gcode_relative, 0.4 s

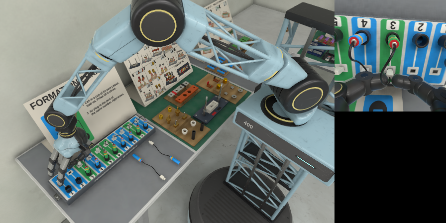R 648 -480 60, 4 -2 -100, 99 13 4, 4, tips 0 -15 158, 30 100 173, 0 12 160, -30 100 174. Base. Camera 779 184 915, -48 -52 -70, -74 67 1

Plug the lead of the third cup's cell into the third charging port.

G91 G1 X0.9 Y0.8 Z-1.5 A0.0 B0.0 C0.0 S0.1
M100 (thumb) 0.0 5.1 -3.1
M100 (index) 0.0 -0.1 1.1
M100 (middle) 0.0 -6.6 -4.5
M100 (ring) 0.0 -1.0 1.1
